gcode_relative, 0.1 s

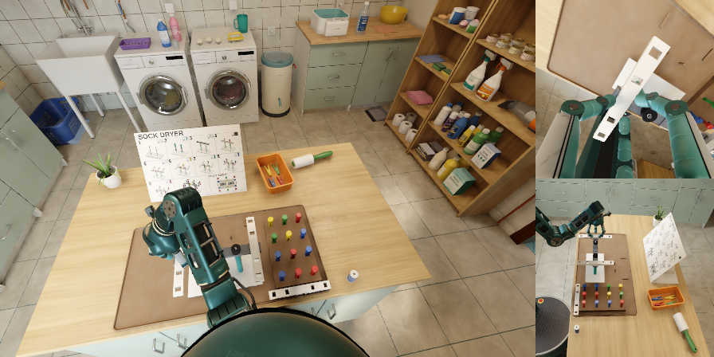R 379 284 1069, 0 0 -100, 26 -97 0, 35, tips 0 -24 153, 23 13 152, -23 13 152. Base. Head 5 49. Camera 108 7 1735, 66 5 -75, 8 -100 0

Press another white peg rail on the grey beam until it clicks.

G91 G1 X0.0 Y0.0 Z0.0 A0.0 B0.0 C0.0 S26.7
M100 (thumb) 0.0 1.7 0.0
M100 (index) -1.2 -0.7 0.0
M100 (middle) 1.2 -0.7 0.0
